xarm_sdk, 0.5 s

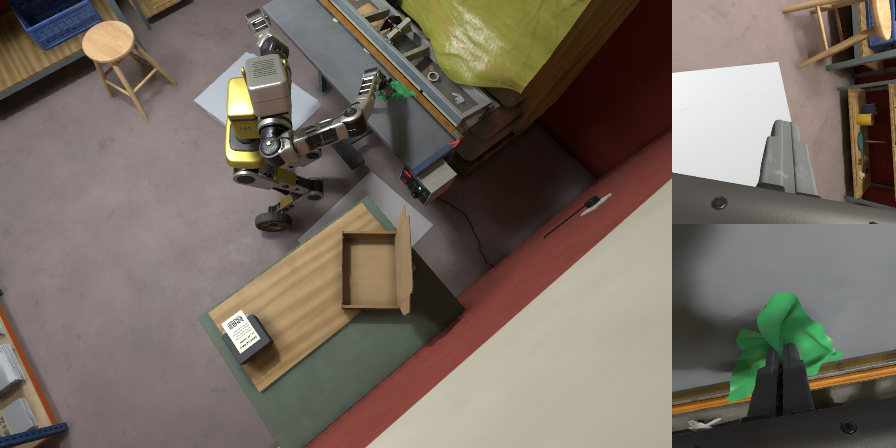R 524 161 786, 44 30 -84, -57 82 0, 2. L -107 426 521, -73 36 -58, -17 72 67, 0. Base. Camera 234 -942 2233, 2 33 -95, 100 -5 0
right.set_servo_cartesian([523.5, 161.0, 786.4, -179.8, 32.4, -145.0])
right.set_gripper_position(14)
left.set_servo_cartesian([-107.0, 426.1, 521.2, 130.8, -27.6, -138.3])
left.set_gripper_position(0)
base.move(0.0, 0.0, 0.0)

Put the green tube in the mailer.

right.set_servo_cartesian([485.4, 131.9, 822.1, -179.8, 32.2, -145.0])
right.set_gripper_position(22)
left.set_servo_cartesian([-107.0, 426.1, 521.1, 130.8, -27.6, -138.3])
base.move(0.1, 0.1, 0.0)
